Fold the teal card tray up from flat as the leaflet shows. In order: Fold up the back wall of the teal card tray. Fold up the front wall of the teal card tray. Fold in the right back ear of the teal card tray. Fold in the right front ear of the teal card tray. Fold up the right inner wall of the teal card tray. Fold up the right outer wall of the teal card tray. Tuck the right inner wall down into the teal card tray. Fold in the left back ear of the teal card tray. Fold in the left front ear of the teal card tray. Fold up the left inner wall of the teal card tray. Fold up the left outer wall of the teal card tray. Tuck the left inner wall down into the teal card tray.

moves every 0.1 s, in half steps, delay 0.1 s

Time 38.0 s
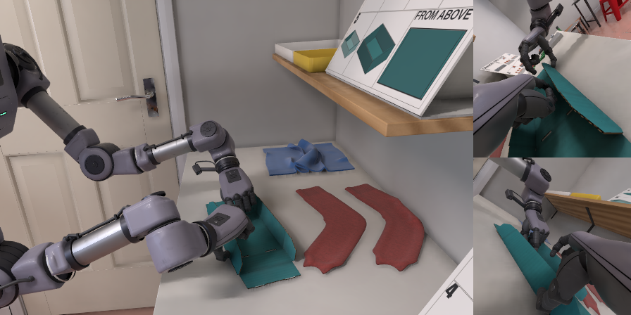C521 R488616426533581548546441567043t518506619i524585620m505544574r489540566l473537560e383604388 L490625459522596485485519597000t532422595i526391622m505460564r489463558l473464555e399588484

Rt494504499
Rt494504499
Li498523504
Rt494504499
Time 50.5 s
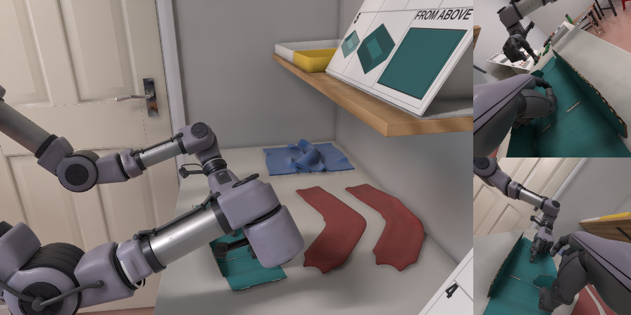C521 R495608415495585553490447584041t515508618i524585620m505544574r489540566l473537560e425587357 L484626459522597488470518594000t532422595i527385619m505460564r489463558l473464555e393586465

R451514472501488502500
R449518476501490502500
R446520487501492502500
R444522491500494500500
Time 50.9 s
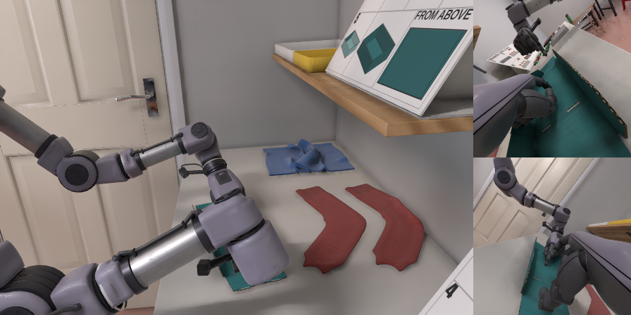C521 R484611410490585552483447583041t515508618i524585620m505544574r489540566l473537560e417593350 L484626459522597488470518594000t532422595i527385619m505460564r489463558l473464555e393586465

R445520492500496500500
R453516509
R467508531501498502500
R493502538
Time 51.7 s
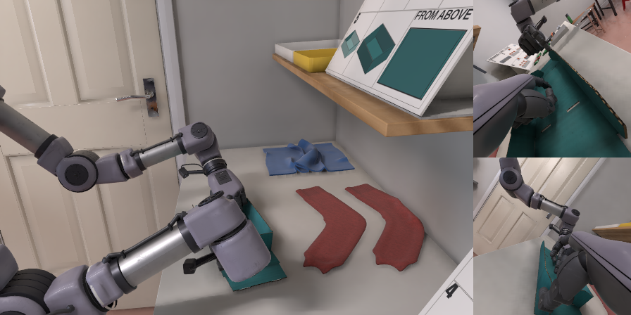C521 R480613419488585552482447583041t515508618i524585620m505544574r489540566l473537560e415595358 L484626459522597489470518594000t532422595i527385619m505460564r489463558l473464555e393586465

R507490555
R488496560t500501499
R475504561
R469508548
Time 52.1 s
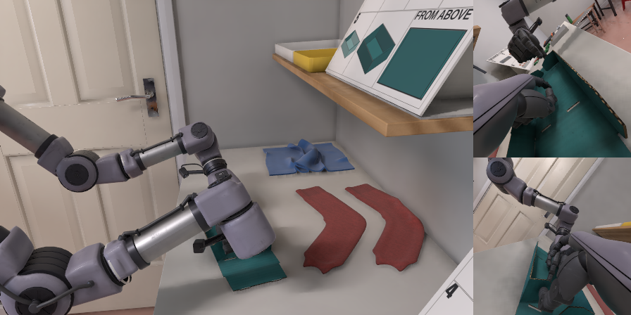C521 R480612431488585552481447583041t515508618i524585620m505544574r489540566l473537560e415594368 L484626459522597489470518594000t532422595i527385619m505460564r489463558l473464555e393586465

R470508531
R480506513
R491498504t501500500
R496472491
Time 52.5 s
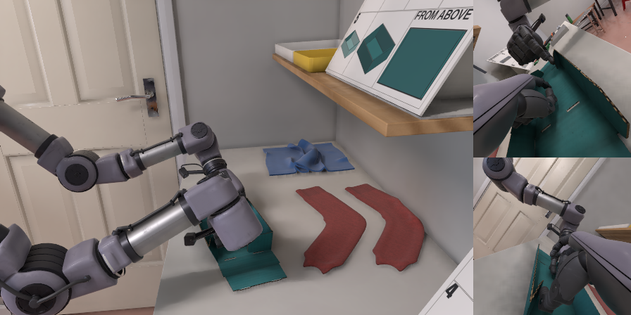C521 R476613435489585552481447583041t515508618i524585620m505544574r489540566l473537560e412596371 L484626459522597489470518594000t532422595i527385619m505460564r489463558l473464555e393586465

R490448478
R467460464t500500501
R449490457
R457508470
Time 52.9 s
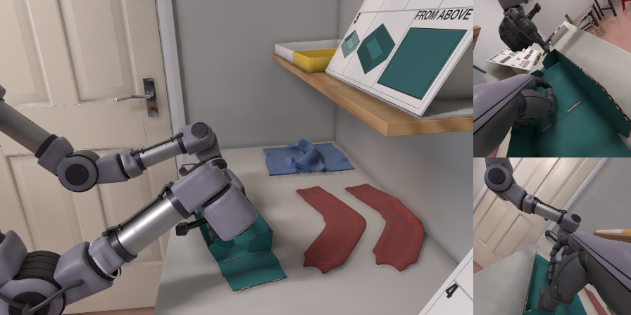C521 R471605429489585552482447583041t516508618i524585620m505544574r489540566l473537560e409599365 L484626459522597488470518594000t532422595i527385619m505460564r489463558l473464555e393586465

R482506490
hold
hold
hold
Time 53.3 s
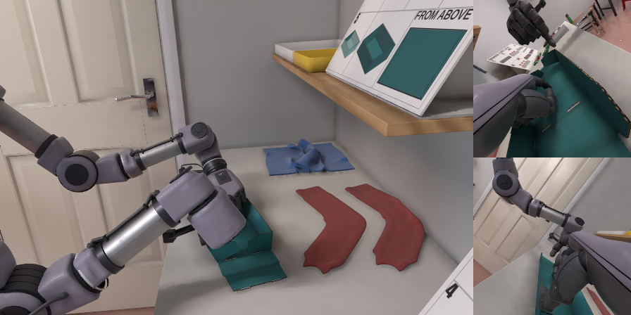C521 R469606427489585552482447583041t515508619i524585620m505544574r489540566l473537560e407600364 L484626459522597489470518594000t532422595i527385619m505460564r489463558l473464555e393586465

R497518495
R503532493
R520526501
R538514507t498497500
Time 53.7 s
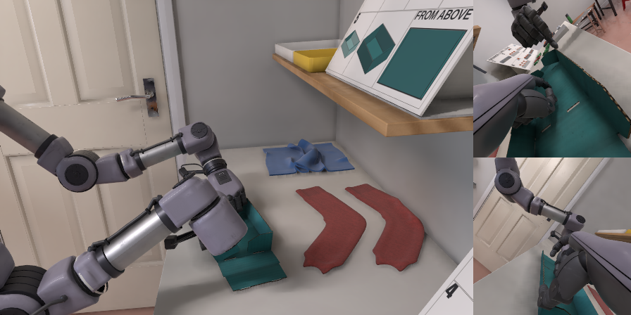C521 R471609426489585552482447583035t520514617i524585620m505544574r489540566l473537560e408599363 L484626459523597489470518594000t532422595i527386620m505460564r489463558l473464555e393586465

R536508479500502500500t495493501 Li496536506
R526508441501504502500t494490501
R538510419501506502500t495486502 Li496536507
R562514429501508502500t497489501
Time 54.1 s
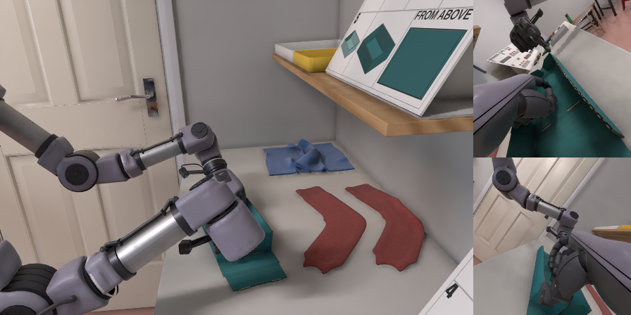C521 R480610417490585551484448584041t514508618i524585620m505544574r489540566l473537560e414595355 L484626459523597489470518594000t532422595i527386620m505460564r489463558l473464555e393586465

R570510457499514498500t501499500
R563512476494520499500t502503500
R556514483493522500500
R554512484492524498500t501502500
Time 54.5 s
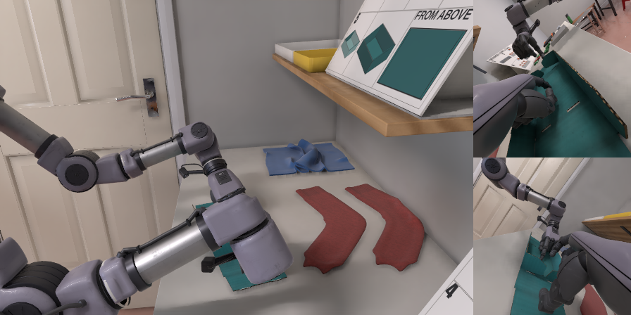C521 R494612410496586550494450586041t515508618i524585620m505544574r489540566l473537560e421590353 L484626459522597489470518594000t532422595i527386619m505460564r489463558l473464555e393586465

R539510480491524494500
R526512474489526490500
R519516471490528488500
R516516473491526489500
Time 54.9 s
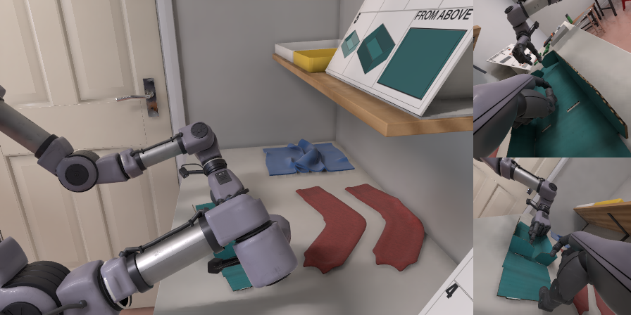C521 R502614405509590544508456589041t515508618i524585620m505544574r489540566l473537560e420591351 L484626459522597489470518594000t532422595i527386619m505460564r489463558l473464555e393586465

R510520482493516493500
R500524493
R497524502
R494520506
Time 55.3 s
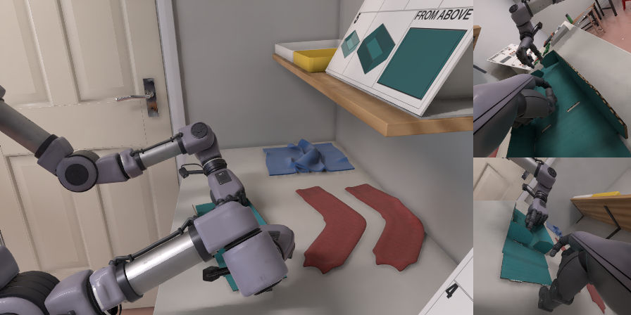C521 R504618402515590540513458590041t515508618i524585620m505544574r489540566l473537560e417593350 L484626459522597489470518594000t532422595i527386619m505460564r489463558l473464555e393586465

R491512513
R490506518
R490504521
R490504521
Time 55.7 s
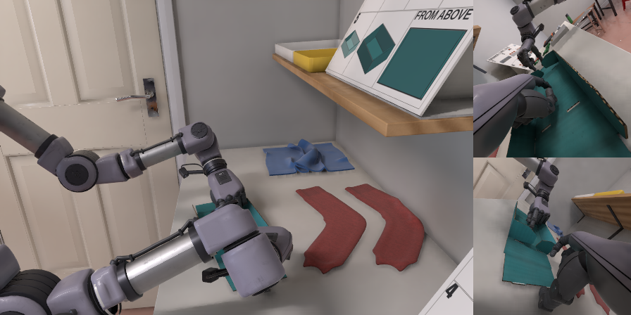C521 R504619405515590540513458590040t515509618i524585620m505544574r489540566l473537560e416594352 L484626459522597489470518594000t532422595i527386619m505460564r489463558l473464555e393586465

R489502519
R489502516t500499500
R491502515
R491502513t502502499
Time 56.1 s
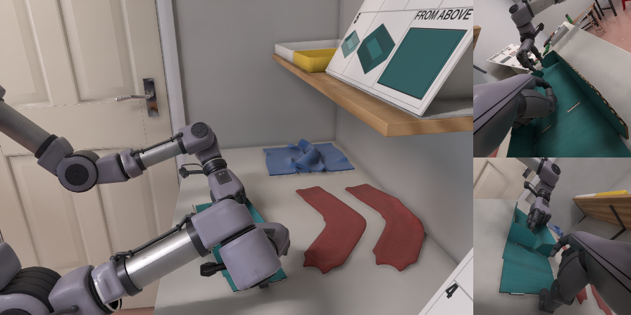C521 R503619407516591539512459590043t513506619i524585620m505544574r489540566l473537560e416594354 L484626459522597488470518594000t532422595i527386620m505460564r489463558l473464555e393586465

hold
Rt504505499
R494502509
Rt505506499
hold
R493500507t505507499
R493498504t505507498 Li497535506
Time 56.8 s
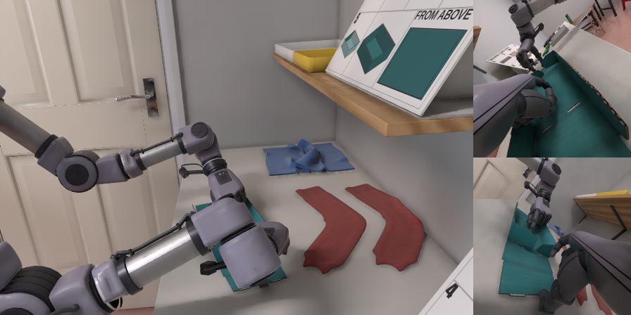C521 R503619407516591539512459591043t513506618i524585620m505544574r489540566l473537560e416594355 L484626459522597488470518594000t532422595i527386620m505460564r489463558l473464555e393586465

R493496504t506507498
R494494509t506507498
R491488513506500501500
R488484515508496502500
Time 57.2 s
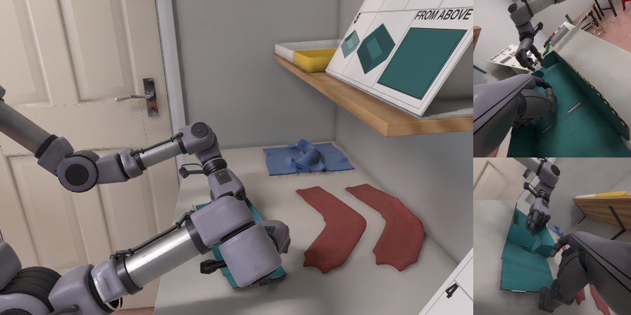C521 R503617407516591539512459590041t515508618i524585620m505544574r489540566l473537560e416594354 L485626459523597488470518594000t532422595i527387620m505460564r489463558l473464555e393586465

R486480519511490502500
R483478525512482504500
R480480532514478507500t505504499
R480482539516476511500
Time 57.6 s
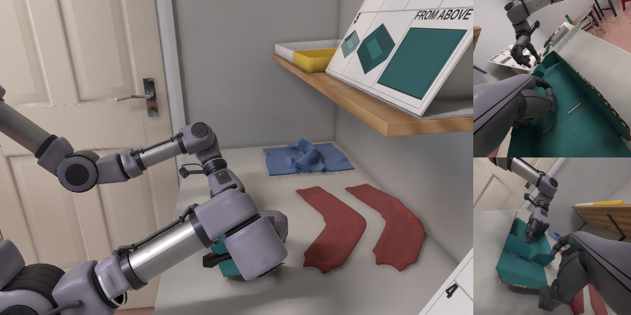C521 R501611410510588546503454589037t516512617i524585620m505544574r489540566l473537560e420591354 L485626459522597488471518594000t532422595i527387620m505460564r489463558l473464555e393586465

R478492543515476512500t504501500
R476502544509476511500t503498501 Li497534506
R478508543505482508500t501497501 Li497533507
R482512542502488503500t500498501
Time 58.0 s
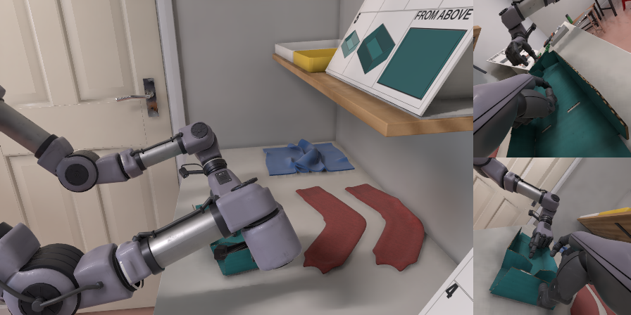C521 R497610419496585552492448585039t519510617i524585620m505544574r489540566l473537560e425587360 L484626459522597488470518594000t532422595i527386620m505460564r489463558l473464555e393586465

R483522537501494502500t499499501
R485526529t499499501
R489530519t498499501 Li497535507
R490528511 Li497536507
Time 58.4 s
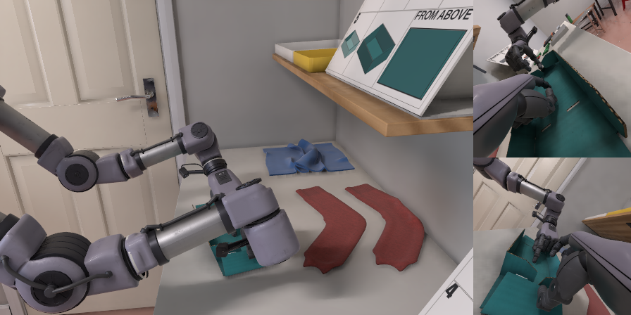C521 R495615425494585552490447584041t518508618i524585620m505544574r489540566l473537560e424587365 L484626460522597489470518594000t532422595i527385619m505460564r489463558l473464555e393586465

R492520505t498500500
R496506500t498500500
R500482488506498501500t498500500
R504458473510496501500
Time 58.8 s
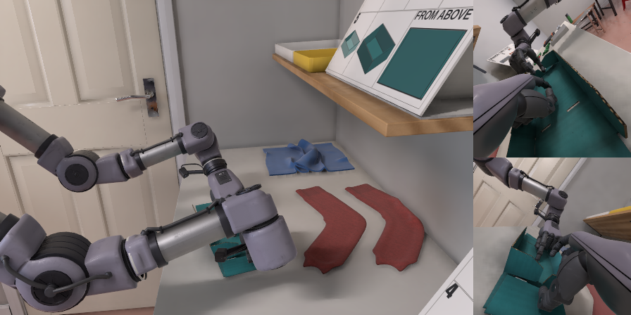C521 R495616426494585553490447584040t516509618i524585620m505544574r489540566l473537560e424587365 L484626460522597489470518594000t532422595i527385619m505460564r489463558l473464555e393586465

R511448457510498501500
R513456446
R515488445
R512522452500498500500
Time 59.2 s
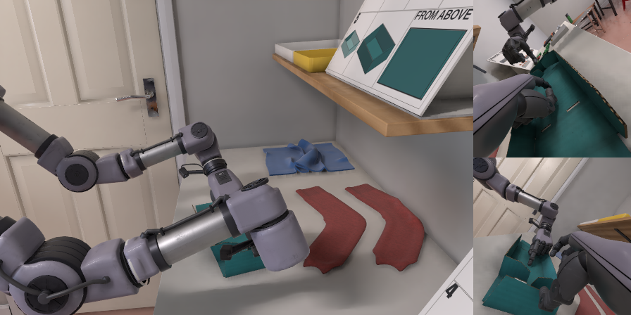C521 R498607415493582557489443581041t515508618i524585620m505544574r489540566l473537560e428584357 L484626460522597489470518594000t532422595i527385619m505460564r489463558l473464555e393586465

R503552472506496501500
R495560492511494502500
R491550508508494502500
R489528516
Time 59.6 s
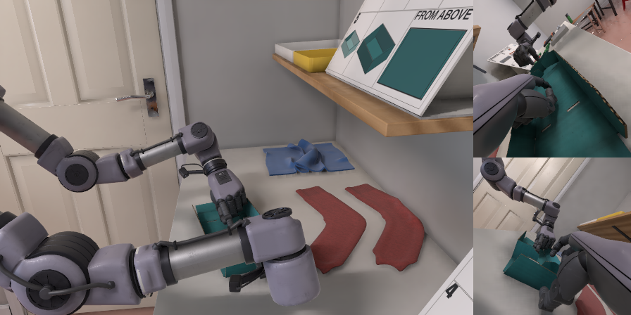C521 R498617412490579561487438578041t515508618i524585620m505544574r489540566l473537560e431580357 L484626460522597489470518594000t532422595i527385619m505460564r489463558l473464555e393586465

R490512518
R489508516
R487506518t501499500
R487504518t501498500
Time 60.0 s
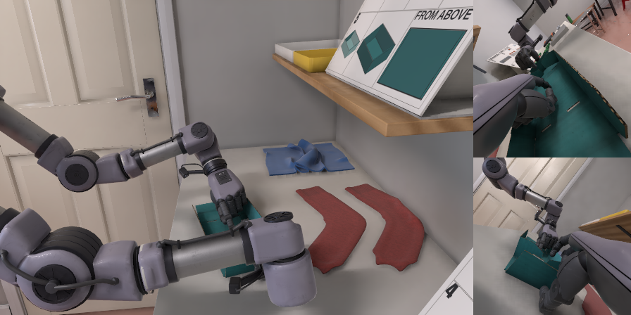C521 R498618416490579560487439578040t514509618i524585620m505544574r489540566l473537560e430581359 L484626460522597489470518594000t532422595i527386619m505460564r489463558l473464555e393586465

R488504515
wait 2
Rt502501500
Rt502502500
R491500508
R492494510502496503500
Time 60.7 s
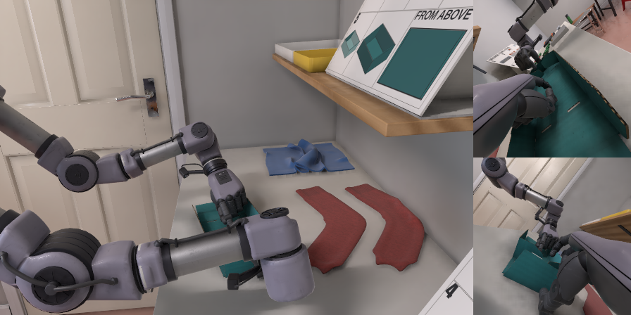C521 R497618416490580560486440578042t514507618i524585620m505544574r489540566l473537560e429582359 L485626459522597488470518594000t532422595i527386620m505460564r489463558l473464555e393586465

R492488510t502503500
R493482512503498501500
R491482513t502504499
R490482514t502505499
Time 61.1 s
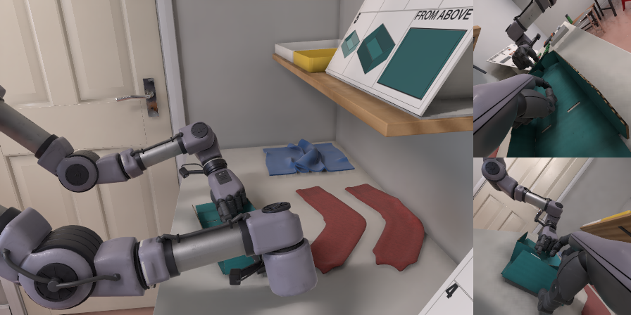C521 R497614417489580560485439578044t515505619i524585620m505544574r489540566l473537560e430581360 L484626459523597488470518594000t532422595i527386620m505460564r489463558l473464555e393586465

R489482516
R487484520t501505499
R488484522t501504499
R488486522t501503499
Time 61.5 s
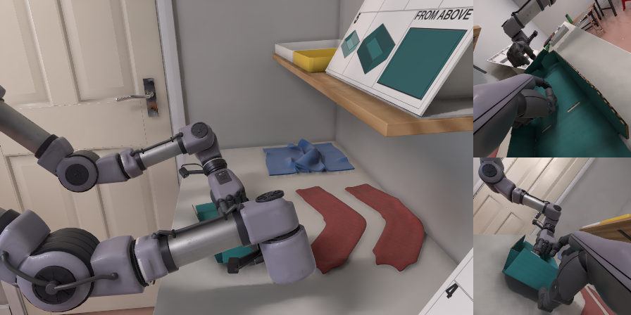C521 R497610419489580560485439578040t516509618i524585620m505544574r489540566l473537560e429582360 L484626459522597488470518594000t532422595i527386620m505460564r489463558l473464555e393586465

R488488522
R489488519
R489490516t500499501
R490494514
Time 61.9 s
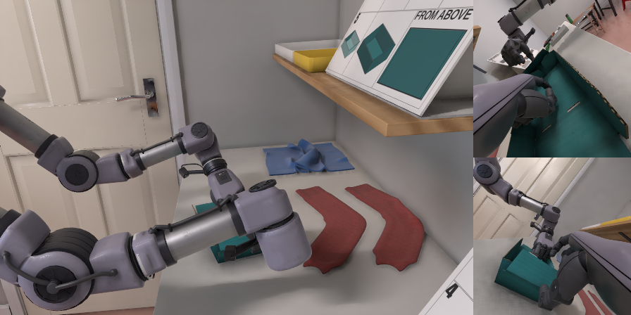C521 R496607423489579560485439578038t516511617i524585620m505544574r489540566l473537560e428583362 L484626459522597488470518594000t532422595i527386620m505460564r489463558l473464555e393586465

R494498509t499499501
Rt499499500
hold
R496502500
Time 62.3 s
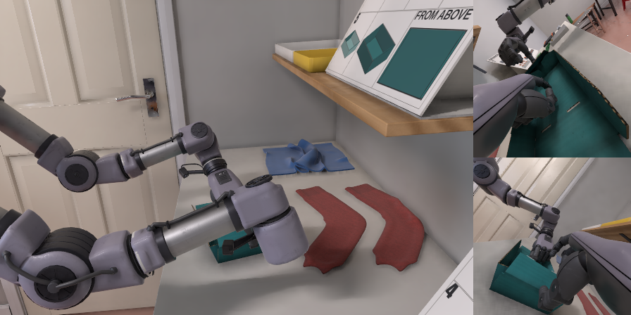C521 R495606424489579560485439578040t516509618i524585620m505544574r489540566l473537560e428584363 L484626459522597489470518594000t532422595i527386620m505460564r489463558l473464555e393586465

hold
hold
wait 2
R495502503
Rt499499501
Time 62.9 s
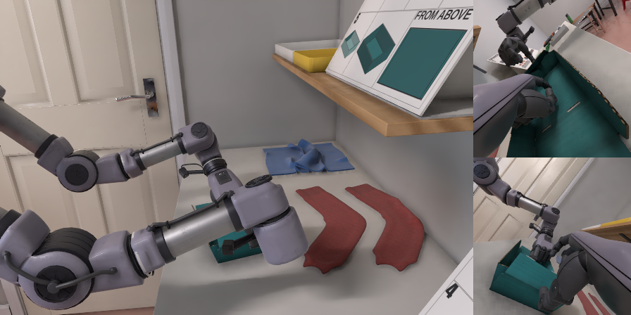C521 R495606424489579560485439578041t515508618i524585620m505544574r489540566l473537560e428584363 L484626459522597489470518594000t532422595i527386620m505460564r489463558l473464555e393586465

hold
hold
R501508483
R507516462t499500500
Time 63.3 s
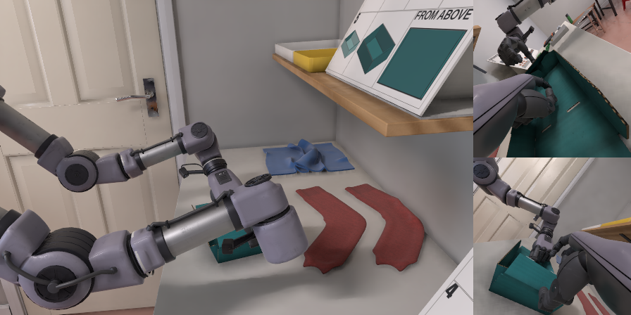C521 R495606423489579560485439578041t515508619i524585620m505544574r489540566l473537560e428584362 L484626460522597489470518594000t532422595i527386619m505460564r489463558l473464555e393586465

R510528453
R509538459
R504546473t501500500
R499542491
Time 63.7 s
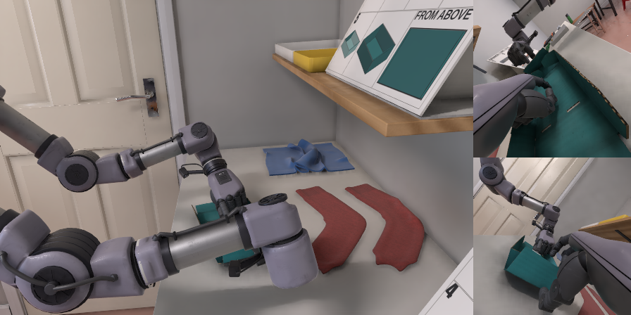C521 R498613415489579561485438577041t515508619i524585620m505544574r489540566l473537560e431581358 L484626459522597489470518594000t532422595i527386620m505460564r489463558l473464555e393586465

R494532509
R490518518
R486506523
R487498525
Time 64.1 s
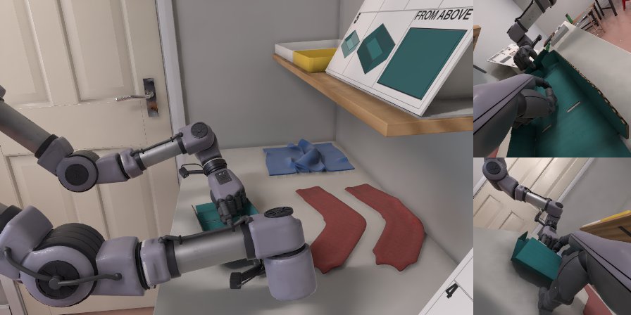C521 R497617418489579561485438577041t515508619i524585620m505544574r489540566l473537560e430581360 L484626459522597489470518594000t532422595i527386619m505460564r489463558l473464555e393586465

R486490526
R487484528
R486482526506498501500
R488482522511496502500
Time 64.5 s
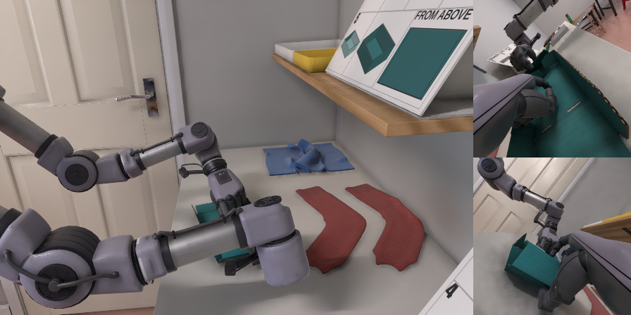C521 R495614423489579561485438577041t515508619i524585620m505544574r489540566l473537560e429583362 L484626459522597489470518594000t532422595i527386620m505460564r489463558l473464555e393586465

R488484522515498505500t500501499
R488490522515500505500t500501500i500498498
R491500515t500501500i500495493
R494506506i500492490
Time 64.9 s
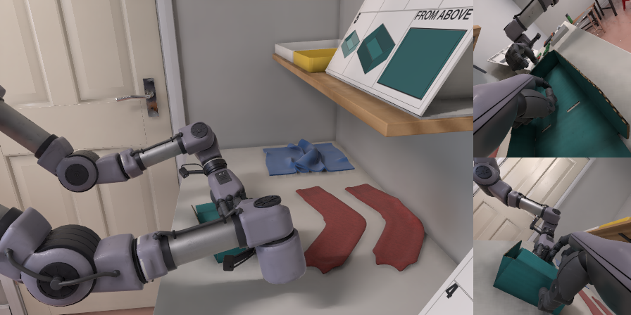C521 R494611428486572568486431571041t515507619i524582617m505544574r489540566l473537560e428583364 L484626459522597489470518594000t532422595i527386620m505460564r489463558l473464555e393586465

R497510502i499491493
R494514502i499490497
R494514502i499490499
R494512499i500494499
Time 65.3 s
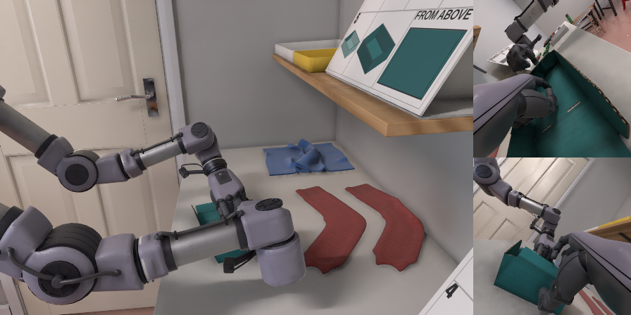C521 R494613428486572568486431571035t515507618i523570610m505544574r489540566l473537560e429583364 L484626459522597489470518594000t532422595i527386620m505460564r489463558l473464555e393586465

R495508496t500503499i500499499
R496506493t500508499i500498499m500500499r500500499l500500499
R496504493i500498499m500500498r500500498l500501498
R497504495t501507498i500497499m500500497
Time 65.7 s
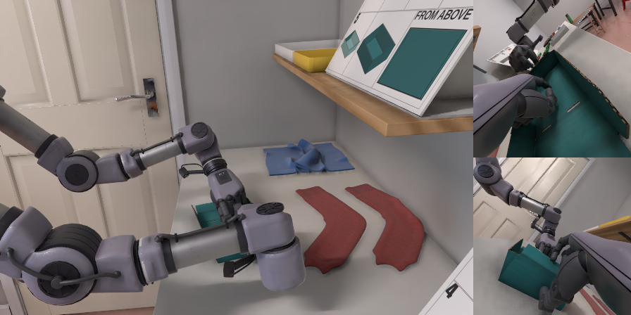C521 R494614426486572568486431571029t515511618i523566609m505544574r489540565l473537559e429583363 L484626459522597488470518594000t532422595i527386620m505460564r489463558l473464555e393586465

Ri500497500r500501498l500501498
Rt501504498i500498500
Rt501504498i500498500m500500499
Rt500504497
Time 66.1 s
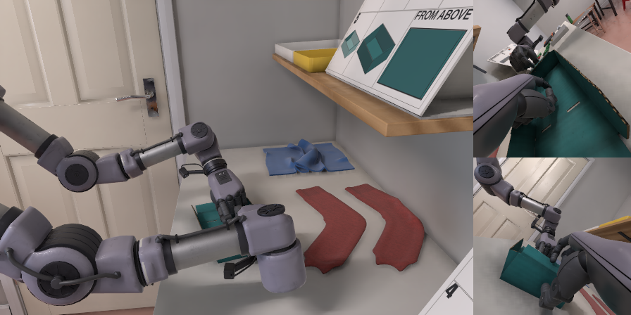C521 R494614426486572568486431571025t515514615i522564608m505544571r489541563l473538557e429582363 L484626459522597489470518594000t532422595i527386620m505460564r489463558l473464555e393586465

hold
Ri500499500
R496502500499500498500i500498500
R495502503486498497500t501503499
R494504506471496495500t501503498
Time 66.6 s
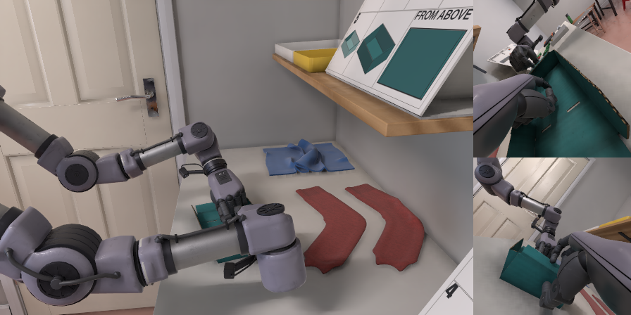C521 R494614426487575565485434573022t515516613i522562608m505544571r489541563l473538557e429583364 L484626459522597489470518594000t532422595i527386620m505460564r489463558l473464555e393586465

R494506509464496492500r500500499
R493508507461498492500t500501499i500499500
R493510507461500492500t500505496i500494500
R493512504461500492500t500505496i500499501
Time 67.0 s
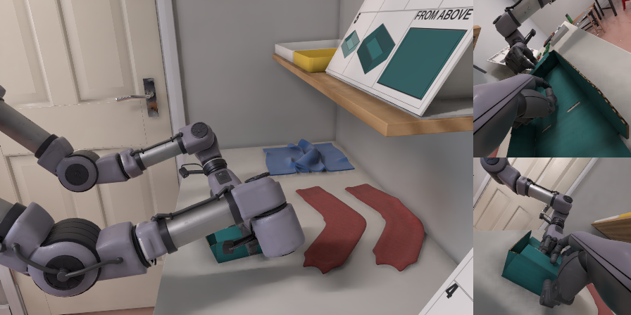C521 R494614427491590543480456588018t516519611i522561607m505544571r489541562l473538557e427583370 L484626459522597489470518594000t532422595i527386620m505460564r489463558l473464555e393586465

R494502499501500502500t500505496m500500499l500500499 L496502500500500500500
Rt500503498i500495501
R497504495i500499500 Li497528503
Rt500502500m500500499r500500499 Li498522501
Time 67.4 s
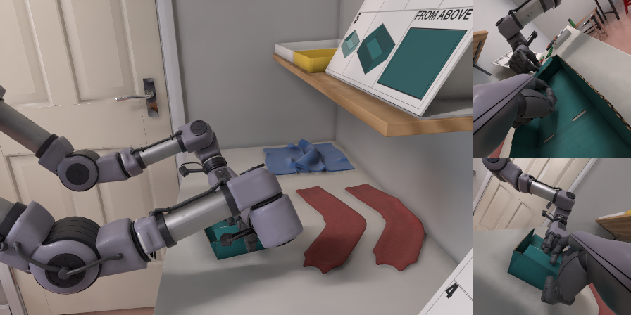C521 R493614427490590543480456587013t516524607i522559608m505544570r489541562l473538556e427583370 L485624459524596484471522593000t532422595i525405625m505460564r489463558l473464555e393586466

Rt500503500i500500499m500500499l500500499 Li498518501
Rt499499501i500506502m500500505r500499504l500499503 L493520504i499516501
R497508499491500497500t500503501i501506502l500499504 L488538510516498506500i499513501
R497512499477500494500i501507503m500500504 L481560519528496510500i499511501
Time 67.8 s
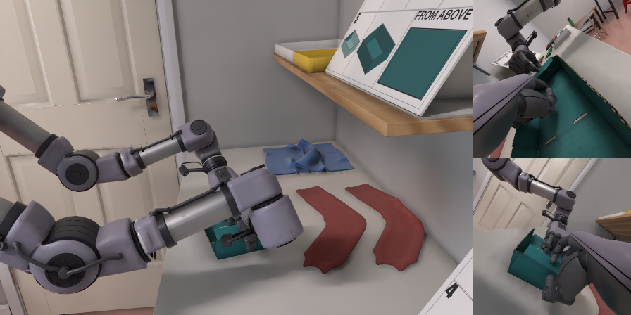C521 R493615426491591541480458588014t515525608i522564608m505544573r489540565l473537558e427583371 L485624459524596487471520594000t532422595i525404625m505460564r489463558l473464555e393586465

R496516500469500492500t500503500 L480568517529494512500i499512501
R495520496467500493500 L481566507i499515502
R493522493465502494500 L483562496518496510500i498517504
R495524492467502493500i500504504 L483560492
